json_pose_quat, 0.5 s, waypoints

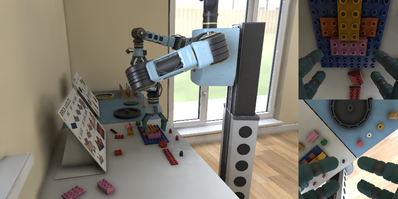R 421 -340 317, 0 0 -100, -34 -94 0, 22, tips 19 -19 109, 19 19 109, -19 20 109, -19 -20 109. L 299 -12 62, -5 13 -99, -95 -33 0, 74, tips 18 45 131, 19 -45 132, -19 -45 132, -19 45 131. Base. Camera 211 1041 511, 10 -96 -27, -99 -10 -1
{"right": {"position": [0.421, -0.340, 0.317], "rotation": [0.002, 0.985, -0.172, -0.002], "gripper": 0.022, "thumb": [0.019, -0.019, 0.109], "index": [0.019, 0.019, 0.109], "middle": [-0.019, 0.020, 0.109], "ring": [-0.019, -0.020, 0.109]}, "left": {"position": [0.299, -0.012, 0.062], "rotation": [0.039, -0.812, 0.579, 0.056], "gripper": 0.074, "thumb": [0.018, 0.045, 0.131], "index": [0.019, -0.045, 0.132], "middle": [-0.019, -0.045, 0.132], "ring": [-0.019, 0.045, 0.131]}, "base": [0.000, 0.000, 0.000]}

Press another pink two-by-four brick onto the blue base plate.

{"right": {"thumb": [0.019, -0.019, 0.108], "middle": [-0.019, 0.019, 0.109]}, "left": {"position": [0.313, 0.031, 0.089], "rotation": [0.035, -0.852, 0.518, 0.059], "gripper": 0.090, "thumb": [0.019, 0.053, 0.131], "index": [0.019, -0.053, 0.132], "middle": [-0.019, -0.053, 0.131], "ring": [-0.019, 0.053, 0.131]}}
